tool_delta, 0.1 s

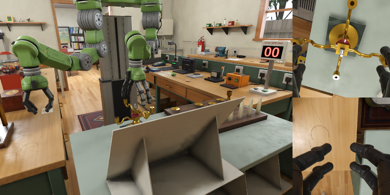R -461 292 712, 0 100 0, 89 0 45, 29, tips 18 -23 147, 18 22 147, -18 22 147, -18 -22 147. L -56 280 795, -4 100 4, 70 6 -71, 126, tips 19 72 147, 18 -72 147, -18 -72 147, -18 73 147. Base. Camera 1321, -1 33 94, 100 2 0

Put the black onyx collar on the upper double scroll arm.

R500500500500500500501t500500499i500500500m500500500r500500500 L528500495499497475480t500488500i500511500m500511500r500488500 B500500500
